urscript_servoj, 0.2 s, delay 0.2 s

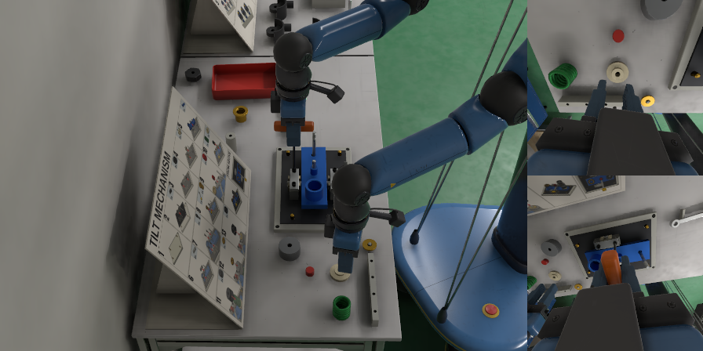R joints -17 32 67 0 -99 43, 600 -55 162, 0 0 -100, -44 -90 0, 21. L joints 0 31 50 0 -81 -36, 609 213 57, 0 0 -100, -59 -81 0, 30. Torso joints 844. Base. Camera 1071 986 1286, -24 -63 -74, -92 40 -4
servoj([-0.2992, 0.5594, 1.1739, 0.0000, -1.7300, 0.7583]) # right
rq_move(197) # right
servoj([-0.0054, 0.5452, 0.8673, -0.0002, -1.4078, -0.6283]) # left
rq_move(174) # left
set_torso([0.844])
set_base([0.000, 0.000, 0.0000])

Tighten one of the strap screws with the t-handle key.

servoj([-0.2980, 0.5612, 1.1721, 0.0034, -1.7315, -0.1935]) # right
rq_move(228) # right
servoj([-0.0054, 0.5444, 0.8688, -0.0002, -1.4083, -0.6283]) # left
set_base([0.000, 0.000, -0.0002])
